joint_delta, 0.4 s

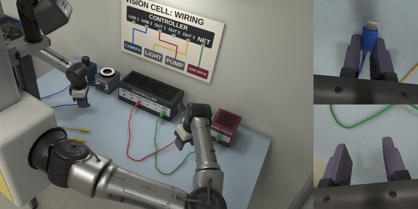R joints 70 76 -64 115 93 -89 -27, 441 -388 158, 7 16 -98, 91 -42 0, 45. L joints 93 42 -110 119 82 -70 21, 441 157 48, 3 -5 -100, -84 -55 0, 17. Torso joints 315. Base. Camera -266 -672 968, 65 39 -65, 57 -82 8

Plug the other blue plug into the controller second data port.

R499500499500499501500500 L518457533459537468663483 T501 B500500500
